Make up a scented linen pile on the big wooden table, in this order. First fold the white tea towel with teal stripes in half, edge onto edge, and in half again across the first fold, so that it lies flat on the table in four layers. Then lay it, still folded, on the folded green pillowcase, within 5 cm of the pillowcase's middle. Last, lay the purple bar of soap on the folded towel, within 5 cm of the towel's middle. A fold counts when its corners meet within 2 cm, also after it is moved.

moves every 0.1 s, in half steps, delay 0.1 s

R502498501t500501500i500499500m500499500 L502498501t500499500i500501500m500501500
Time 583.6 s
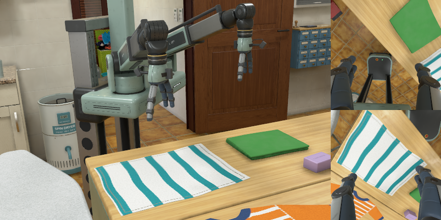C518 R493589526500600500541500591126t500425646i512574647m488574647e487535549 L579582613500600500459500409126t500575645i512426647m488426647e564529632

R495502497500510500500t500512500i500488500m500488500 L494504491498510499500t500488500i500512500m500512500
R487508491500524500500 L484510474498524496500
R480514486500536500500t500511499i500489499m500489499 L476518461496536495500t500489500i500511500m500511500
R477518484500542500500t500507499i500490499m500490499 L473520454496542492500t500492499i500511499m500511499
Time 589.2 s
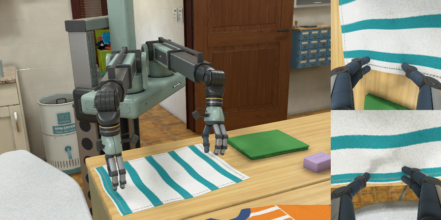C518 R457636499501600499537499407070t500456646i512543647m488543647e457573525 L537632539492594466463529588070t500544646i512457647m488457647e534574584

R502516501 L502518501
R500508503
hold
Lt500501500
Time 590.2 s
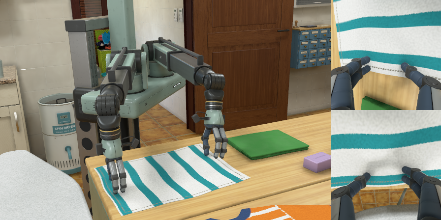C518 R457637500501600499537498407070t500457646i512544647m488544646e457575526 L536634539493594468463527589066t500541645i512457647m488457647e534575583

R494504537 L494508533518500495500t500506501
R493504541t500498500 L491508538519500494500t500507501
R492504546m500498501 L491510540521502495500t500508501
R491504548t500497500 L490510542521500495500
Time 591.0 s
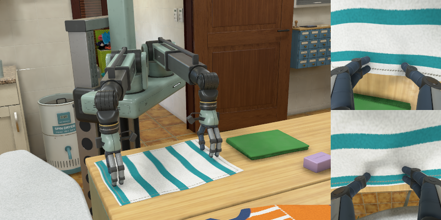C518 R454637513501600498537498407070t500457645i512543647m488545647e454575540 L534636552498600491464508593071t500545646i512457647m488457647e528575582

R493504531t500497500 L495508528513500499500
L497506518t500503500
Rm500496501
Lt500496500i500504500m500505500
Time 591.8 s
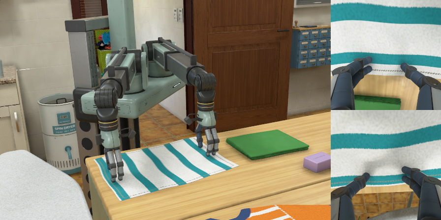C518 R453637518501600498537498407071t500455645i512542647m488544647e454575544 L533637556499600498464502593054t500536645i512466646m488465646e527575582

Ri500501500 Li500505500m500508500
Rt500499501m500495501 Lt500497500
hold
Rt500504500i500495500m500493500 Lt500493499i500505499m500508499
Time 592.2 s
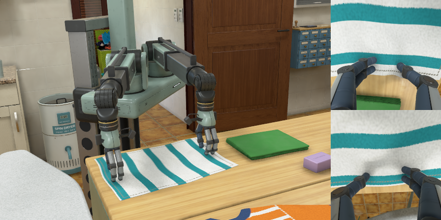C518 R453637518501600498537498407070t500455646i512543646m488543647e454575544 L533637556499600498464502593045t500533645i512473646m488469646e527575582

R500504503m500495500 Lt500485497i500511498m500514498
Rt500505500m500495500 Lt500477493i500516495m500520495
Rt500505500i500495500m500495500 Lt500478493i500515496m500518495
Rt500505500i500495500 Lt500483495i500513497m500516496
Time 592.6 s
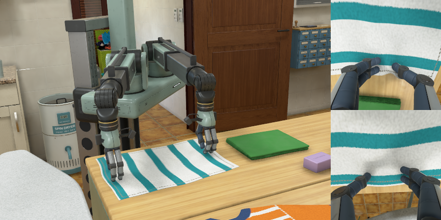C518 R453637518501600499537498407064t500459645i512539646m488540646e454575544 L533637556499600498464502593012t500514640i512485642m488486643e527575582

Rt500505500i500495500m500495500 Lt500489498i500511498m500511498
Rt500505500i500495500m500495500 Li500510499m500508499
Rt500505500i500495500m500495500 Lt500492498i500510498m500507499
Rt500505500i500495500 Lt500492497i500510497m500508498
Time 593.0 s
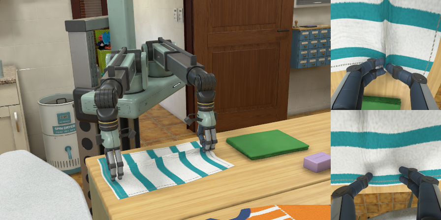C518 R453637518501600499537499407056t500463645i512536646m488537646e454575544 L533637556499600498464502593000t500507639i512492643m488493642e528575582

Rt500505500i500495500m500495500 Lt500491497i500511497m500509498
Rt500505500i500495500 Lm500509497
Rt500505500i500495500m500496500 Lt500490496
Rt500505500i500501500m500501500 Lt500489495i500511496m500510496
Rt500505500 Lt500488495i500512496
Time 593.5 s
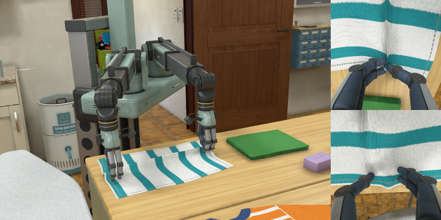C518 R453637518501600499537499407048t500469646i512534646m488534646e454575544 L533637556499600498463502593000t500507641i512493644m488494644e528575582

Rt500505500
Rt500505500 Li500512495m500511496
Rt500506500
Lt500487494m500512495
Rt500506500 Li500513495
Rt500506500
Rt500506500
Rt500506499 Li500513494
Rt500507499
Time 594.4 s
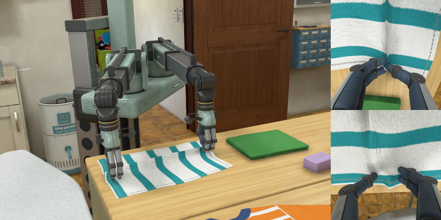C518 R453637518500600500537500407043t500474646i512534646m488535646e454575543 L533637556499600498463502593000t500507641i512493644m488494644e528575582

Lm500512494
Rt500505500m500501501
Rt500505500
Rt500505500
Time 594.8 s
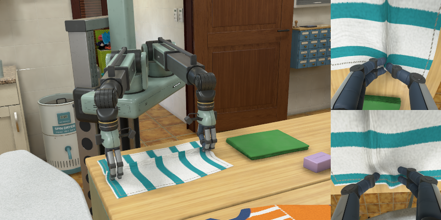C518 R453637518501600499537499407038t500479646i512534646m488535646e454575544 L533637556499600498463502593000t500507641i512493644m488494644e528575582

Rt500506500
hold
Rt500506499
hold
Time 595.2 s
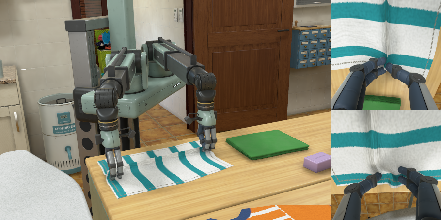C518 R453637518501600499537499407034t500483646i512534646m488535646e454575544 L533637556499600498463502593000t500507641i512493644m488494644e528575582

Rt500506500
hold
Rt500504500
Rt500505500
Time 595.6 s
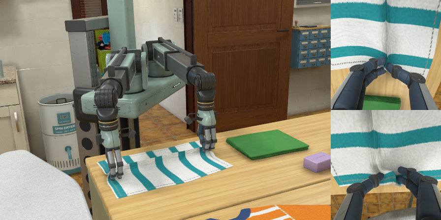C518 R453637518501600499537499407029t500488646i512534646m488534646e454575544 L533637556499600498463502593000t500507641i512493644m488494644e528575582

Rt500505500
Rt500505500
Rt500505500
Rt500505500
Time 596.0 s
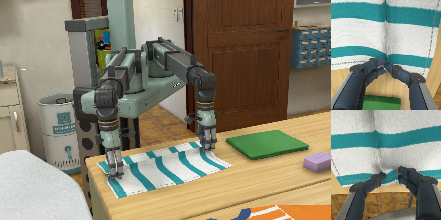C518 R453637518501600499537499407024t500494646i512534646m488534646e454575544 L533637556499600498463502593000t500507641i512493644m488494644e528575582

Rt500505500
Rt500503498i500496500m500497500
Rt500511493i500489498m500489498
Rt500518488i500482496m500482496
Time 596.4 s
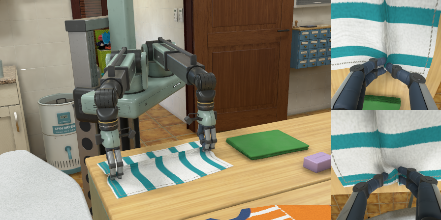C518 R453637518501600499537499407017t500499644i512533646m488532646e454575544 L533637556499600498463502593000t500507641i512493644m488494644e528575582

Rt500519488i500481496m500482496
Rt500513492i500485496m500486497
Rt500511494i500487497
hold
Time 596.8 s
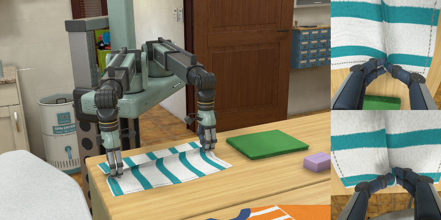C518 R453637518501600499537499407001t500507640i512525645m488525645e454575544 L533637556499600498463502593000t500507641i512493644m488494644e528575582

Rt500512494m500487497
Rt500512493i500486496
Rm500486496
Rt500512492i500485496m500485496
hold
R501494498500498500500i500484496 L502498501
R500476497502494501500m500485496 L502480501500494500500
R498456499502492501500m500485496 L502460501498490499500
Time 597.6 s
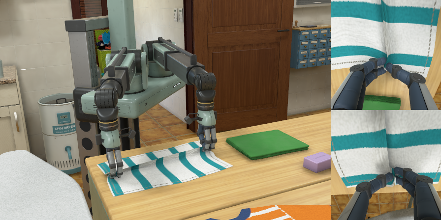C518 R453636518501600499538499407000t500507641i512524646m488524645e454574543 L533636556499600498463502593000t500507641i512493645m488494644e528574582

R498436499502490501500 L502436504498490499500
R499420502 L502420504497494498500t500486493m500513494
R499406502i500485495m500485495 L502406504496496499500
R499396502 L503396502496498499500i500513494
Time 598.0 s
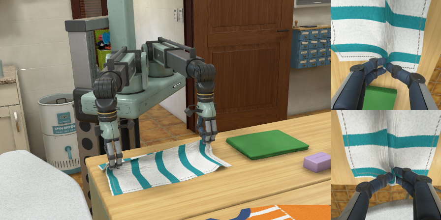C518 R453625518500600500542500409000t500507641i512524646m488524646e454563543 L533625556500600496458503591000t500507641i512494645m488494645e527563583

R500390500 L503392502496500499500
R501390498 L504392501494500498500
R503392495 L506392499i500514494
R514404483500498500500 L515404489491498496500
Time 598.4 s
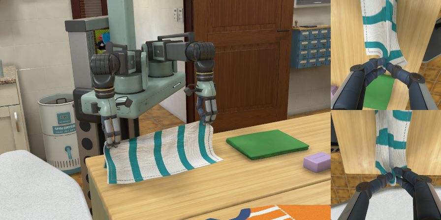C518 R453606517500600500542500409000t500507641i512524646m488524646e454547542 L533606556501600493458507590000t500507642i512494645m488493645e527546585

R528426464500496500500 L528426474480498493500
R544450445 L541452455471496489500m500514494
R553472432500496500500 L548474446465494487500t500485493
R548486438500496500500 L543486449468494490500
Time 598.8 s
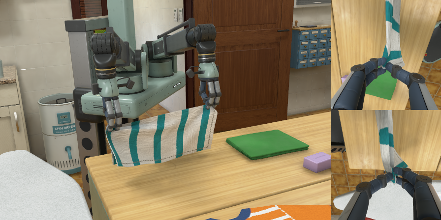C518 R459593509500600500544500410000t500507641i512524646m488524646e459538533 L539593549507597478457523587000t500508642i512494645m488494645e529539586

R529494462 L529494469i500514493m500514493
R512496486499498502500 Lm500515493
Lt500485492
R500498503
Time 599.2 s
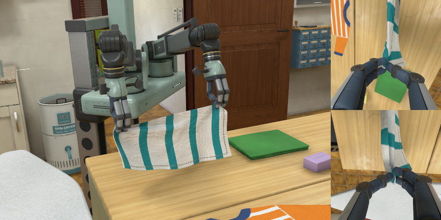C518 R463593503500600500545500411000t500507641i512524646m488524646e462538528 L543592544509595470456531584000t500507642i512494645m488493645e531539586

Li500515493
hold
Lt500484492
hold
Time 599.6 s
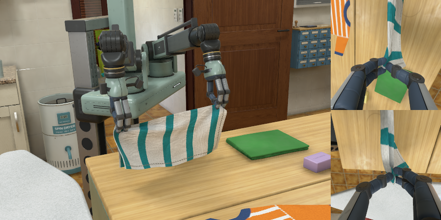C518 R463593504500600500546500411000t500507641i512524646m488524646e462538528 L543592544509595470456531584000t500507642i512494646m488494645e531540587

hold
Lm500516492
hold
hold
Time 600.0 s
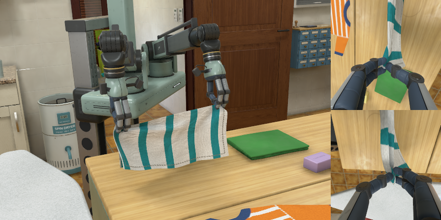C518 R463593504500600500546500411000t500507641i512524646m488524646e462538528 L543592544509595470456531584000t500507643i512494646m488493646e531540587

hold
hold
hold
hold
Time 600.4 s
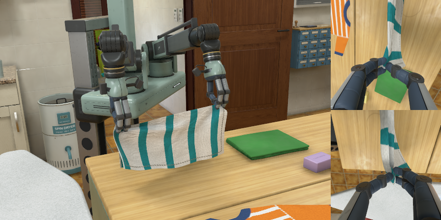C518 R463593504500600500546500411000t500507641i512524646m488524646e462538528 L543592544509595470456531584000t500507643i512494646m488493646e531540587

hold
hold
hold
hold
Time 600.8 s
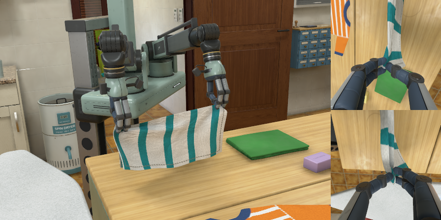C518 R463593504500600500546500411000t500507641i512524646m488524646e462538528 L543592544509595470456531584000t500507643i512494646m488493646e531540587

hold
hold
hold
hold
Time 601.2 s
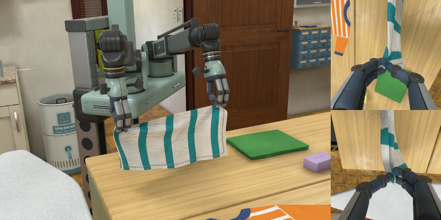C518 R463593504500600500546500411000t500507641i512524646m488524646e462538528 L543593544509595470456531584000t500507643i512494646m488493646e531540587

hold
hold
hold
hold
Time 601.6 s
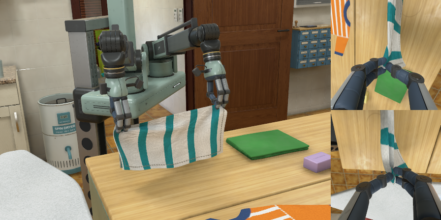C518 R463593504500600500546500411000t500507641i512524646m488524646e462538528 L543593544509595470456531584000t500507643i512494646m488493646e531540587

hold
hold
hold
hold
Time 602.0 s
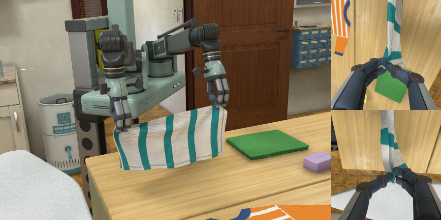C518 R463593504500600500546500411000t500507641i512524646m488524646e462538528 L543593544509595470456531584000t500507643i512494646m488493646e531540587

hold
hold
hold
hold
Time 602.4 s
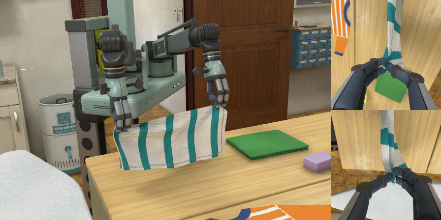C518 R463593504500600500546500411000t500507641i512524646m488524646e462538528 L543593544509595470456531584000t500507643i512494646m488493646e531540587

hold
hold
hold
hold
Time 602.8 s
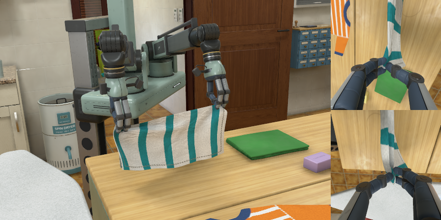C518 R463593504500600500546500411000t500507641i512524646m488524646e462538528 L543593544509595470456531584000t500507643i512494646m488493646e531540587

hold
hold
hold
hold
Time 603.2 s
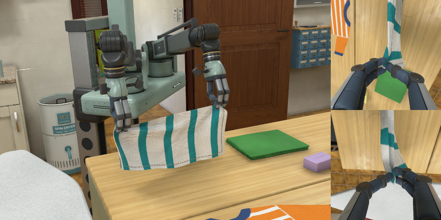C518 R463593504500600500546500411000t500507641i512524646m488524646e462538528 L543593544509595470456531584000t500507643i512494646m488493646e531540587

hold
hold
hold
R501520498 L503522500
R502542497 L504544498
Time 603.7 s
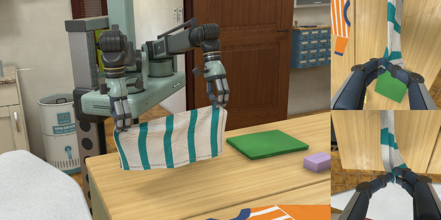C518 R463593504500600500546500411000t500507641i512524646m488524646e462538528 L543593544509595470456531584000t500507643i512494646m488493646e531540586

R502560497 L504562498
R500562503 L502562501503500500500
R496560512 L496560512508500503500
R490554525 L491556523514500505500
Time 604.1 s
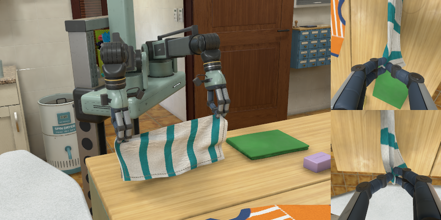C518 R463603503500600500546500411000t500507641i512524646m488524646e462548528 L543603544509595471456530585000t500507643i512494646m488493646e531550586

R481548538 L484548537519500508500
R476538549 L479540547523500509500
R474534555 L475532553526500508500
R473530556 L475530553528500510500
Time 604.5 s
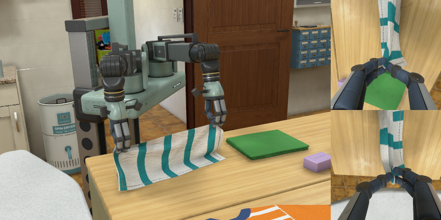C518 R459612510500600500546500411000t500507641i512524646m488524646e459555536 L539612551505598483455518588000t500507643i512494646m488493646e530555586

R473530556 L474530555525500510500
R473530556 L475532553523500509500
R474532555 L474532555515500506500
R474534555 L475534553
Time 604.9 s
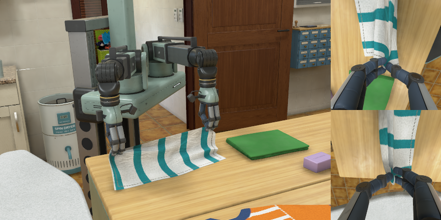C518 R454618520500600500545500411000t500507641i512524646m488524646e455560546 L534618560500600498454502589000t500507643i512494646m488493646e528560587

R475536553 L474536555
R474536555 L475538553
R473536552 L475538553
R474538550 L478538553
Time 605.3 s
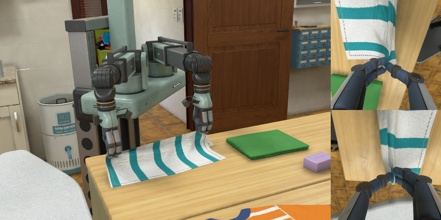C518 R449626531500600500546500411000t500507641i512524646m488524646e451566556 L529626571499600499454500589000t500507643i512494646m488493646e524566596

R477534547 L477536550
R481532545 L481532545
R481528541 L482530539
R483526535 L486526534
